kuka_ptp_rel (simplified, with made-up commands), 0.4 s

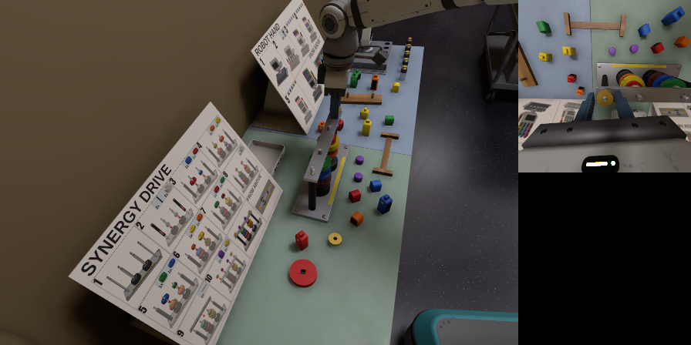R joints 43 45 70 0 65 148, 547 -447 155, 0 0 -100, 19 98 0, 37. Torso joints 471. Camera 621 206 638, 15 -66 -73, -99 -9 -12

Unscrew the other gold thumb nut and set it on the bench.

PTP_REL {A1 0.01, A2 0.03, A3 -0.02, A4 0.03, A5 0.07, A6 3.69}
GRIP(0.0)
